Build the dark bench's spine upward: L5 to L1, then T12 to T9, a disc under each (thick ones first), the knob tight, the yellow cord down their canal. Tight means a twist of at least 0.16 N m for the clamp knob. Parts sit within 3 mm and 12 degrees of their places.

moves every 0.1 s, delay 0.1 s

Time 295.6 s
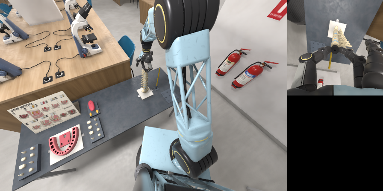C558 R505657419501600499453501588020t500477675i530597676m500520677r470597675e521530320

R501499500500547500500
R501499500500547500500e482504495
R501499500500547500500
R501499499500546499500
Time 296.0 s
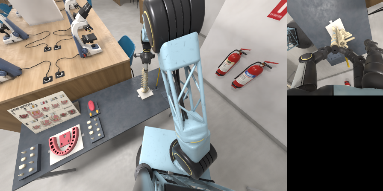C558 R505656419499600499522501597020t500477675i530596676m500520677r470594676e513532318

R501499499500546500500
R501499499500547500500
R501499499499547500500
R501500499499547500500e479508496
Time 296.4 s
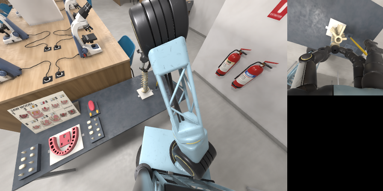C558 R505656419499600499585501552020t500477675i530596676m500520677r470594676e506534317

R501500499500547500500
R500499498500547500500
R501499498500547500500
R500500498500547500500
